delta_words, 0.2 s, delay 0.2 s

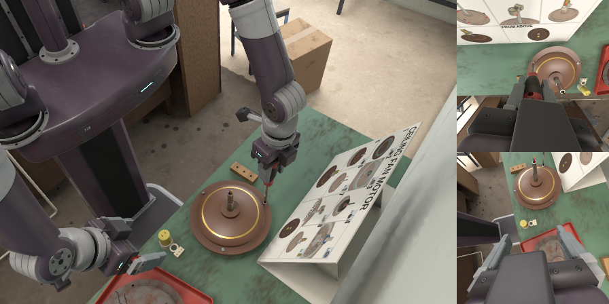R -174 660 272, 39 82 42, 73 0 -68, 94. L 97 666 444, 0 100 0, -78 0 -63, 34. Base. Camera 865, 0 80 60, 100 0 0

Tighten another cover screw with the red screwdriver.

R right 0 L left 1 down 3 near 2 cw 37 close 10 B500500500
